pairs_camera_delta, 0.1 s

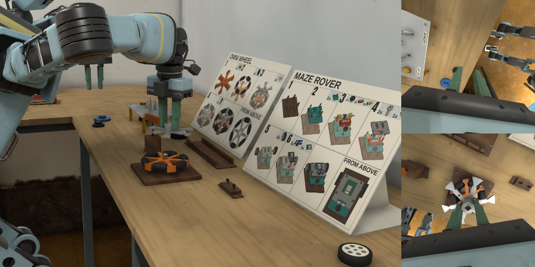R -79 -25 1251, -2 97 26, 82 16 -54, 27. L -350 -159 1617, -1 97 25, -87 12 -48, 26. Base. Camera 430, 2 -97 -26

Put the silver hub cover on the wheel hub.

R: position x=-6 y=+24 z=+1 rotation rx=+0.2 ry=-13.8 rz=-3.6 grip=-6 | L: position x=-4 y=-2 z=+8 rotation rx=+0.1 ry=+0.0 rz=+0.1 | base forward=+0 left=+0 turn_left=+0.0
